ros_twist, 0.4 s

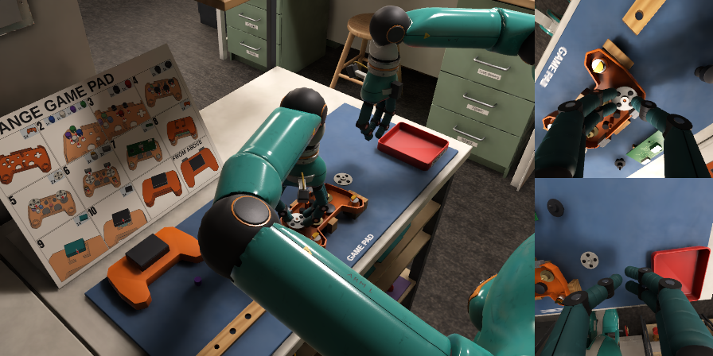R 513 -280 102, 0 0 -100, -11 -99 0, 3, tips 0 -11 146, 12 9 147, -12 9 147. L 513 -16 56, 0 0 -100, 80 60 0, 19, tips 0 19 145, 12 -17 147, -12 -18 147. Base. Camera 147 525 720, 47 -58 -66, -78 -63 0

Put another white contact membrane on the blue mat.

right_twist: {linear: {x: -0.002, y: 0.002, z: 0.000}, angular: {x: 0.00, y: 0.00, z: 0.48}}
right_gripper: {position: 0.003}
right_thumb: {thumb_x: 0.000, thumb_y: 0.000, thumb_z: 0.000}
right_index: {index_x: 0.000, index_y: 0.000, index_z: 0.000}
right_middle: {middle_x: 0.000, middle_y: 0.000, middle_z: 0.000}
left_twist: {linear: {x: 0.015, y: 0.005, z: 0.058}, angular: {x: 0.00, y: 0.00, z: 0.00}}
left_gripper: {position: 0.004}
left_thumb: {thumb_x: 0.000, thumb_y: 0.000, thumb_z: 0.000}
left_index: {index_x: 0.000, index_y: 0.000, index_z: 0.000}
left_middle: {middle_x: 0.000, middle_y: 0.000, middle_z: 0.000}
cmd_vel: {linear: {x: 0.000, y: 0.000}, angular: {z: 0.000}}
